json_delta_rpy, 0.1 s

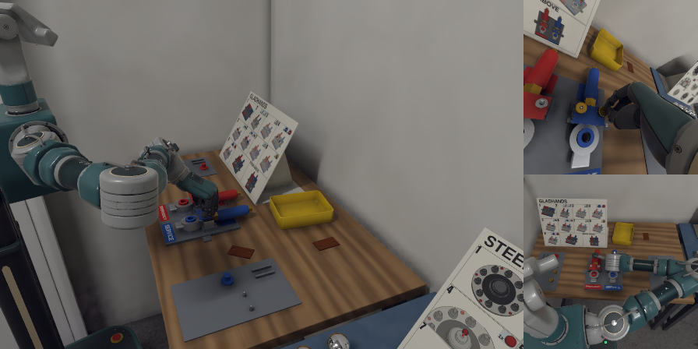R 409 -262 948, 1 -3 -100, 85 -53 3, 0, tips 16 55 118, 24 62 126, 5 41 119, -10 43 56, -22 42 51. Base. Camera 50 -1087 1530, 49 74 -46, 83 -56 -1

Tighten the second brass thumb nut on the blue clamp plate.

{"arm": {"position": {"x": 0.4, "y": 0.2, "z": 2.5}, "thumb": {"thumb_x": 0.0, "thumb_y": -1.0, "thumb_z": 0.4}, "index": {"index_x": -0.4, "index_y": 1.0, "index_z": 0.0}, "little": {"little_x": 0.4, "little_y": -0.1, "little_z": 1.1}}}
